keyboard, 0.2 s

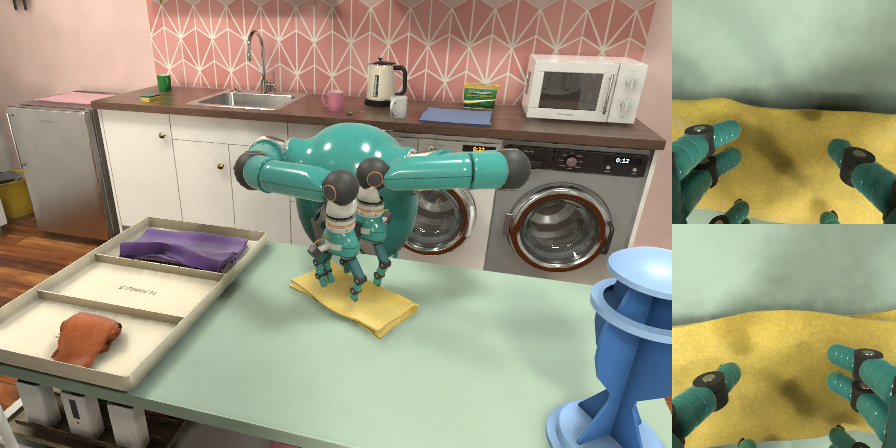R 15 562 924, 1 100 6, -71 -4 70, 64, tips 0 -41 146, 12 40 146, -12 40 146. L 68 560 984, -6 100 -1, 70 3 -71, 65, tips 0 42 146, 12 -40 147, -12 -40 147. Base. Camera 1408, 0 41 91, 100 -1 0

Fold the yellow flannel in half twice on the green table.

R> f11 L> f12
